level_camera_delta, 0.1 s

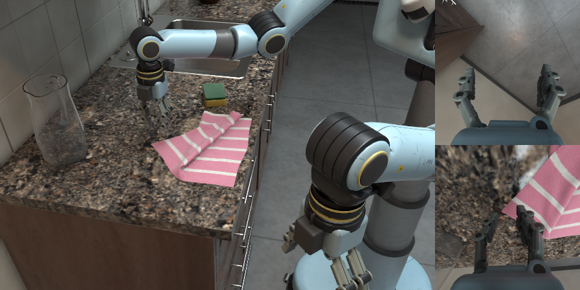R -169 623 909, 0 100 0, 94 0 -35, 34. L 134 503 348, 0 100 0, 53 0 -85, 104. Camera 677, -1 60 80, 100 1 0

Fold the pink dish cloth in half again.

R500504498500498499500 L500500500
